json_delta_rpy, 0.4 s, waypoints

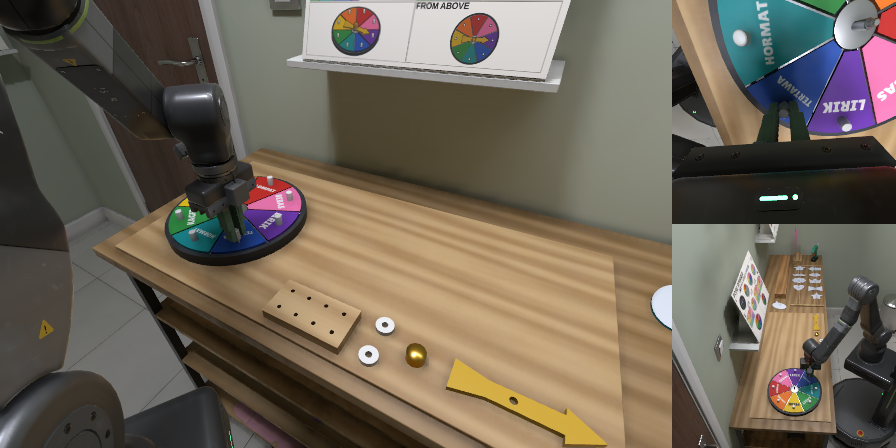R 256 378 60, 0 0 -100, 82 57 0, 12. Base. Camera 241 -153 444, 30 73 -61, 91 -41 -5

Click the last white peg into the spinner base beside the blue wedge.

{"arm": {"position": {"x": -0.3, "y": -0.2, "z": -15.0}, "rotation": {"roll": 0.0, "pitch": 0.1, "yaw": 0.3}, "grip": 0.00}, "base": {"forward": 0.4, "left": -0.3, "turn_left": 0.0}}
